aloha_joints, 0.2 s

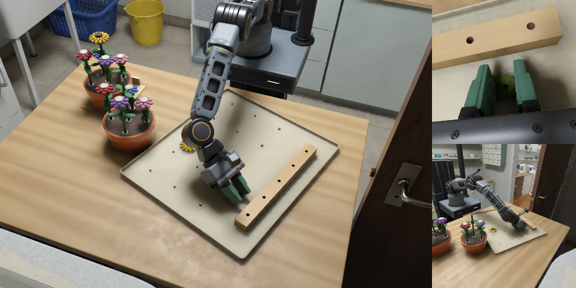R joints -3 66 56 63 52 77, 720 169 28, 29 72 -63, 93 -37 0, 24. Torso joints 509. Base. Camera 1383 331 898, -66 -23 -71, -34 94 2
[-0.055, 1.145, 0.972, 1.094, 0.916, 1.343, 0.26, 0.509, 0.000, 0.000, 0.000]

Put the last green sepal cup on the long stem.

[-0.055, 1.145, 0.972, 1.094, 0.916, 1.343, 0.20, 0.509, 0.000, 0.000, 0.000]
